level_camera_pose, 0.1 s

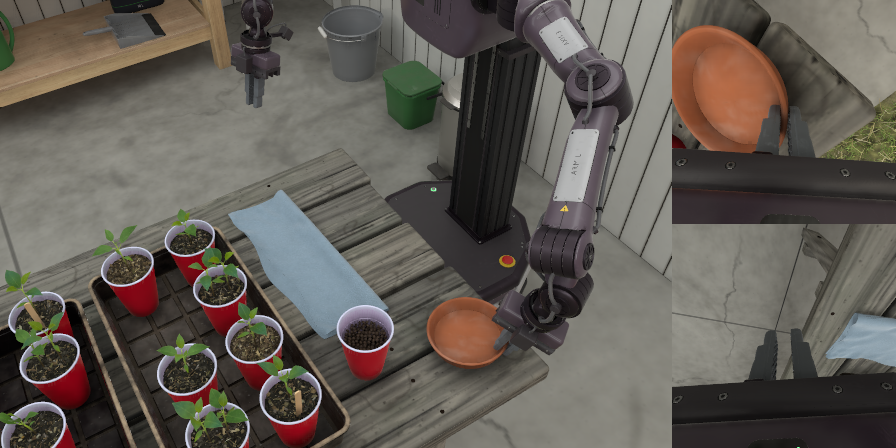R -230 887 1263, -14 97 -22, 77 -3 -64, 13. L 252 1011 666, -29 94 16, 84 33 -44, 8. Camera 1039, -3 72 70, 100 5 0
R443722566486597478577497436013 L563753416471594516584533456008

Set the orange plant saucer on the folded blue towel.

R443722566485597478577497436013 L560743418466593517582538457000
